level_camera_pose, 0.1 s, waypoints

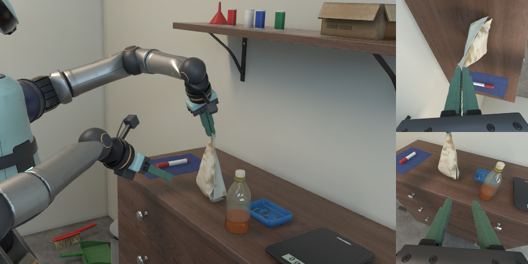R -78 405 1031, 54 53 66, 77 0 -63, 39. L 48 363 1284, 24 84 48, -83 44 -35, 2. Camera 581, 1 28 96, 100 -3 0
R481601508554553566577500437039 L512591571524584548417544465002

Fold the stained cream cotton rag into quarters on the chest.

R486604518554553565577500436039 L514581571522589540432544441000
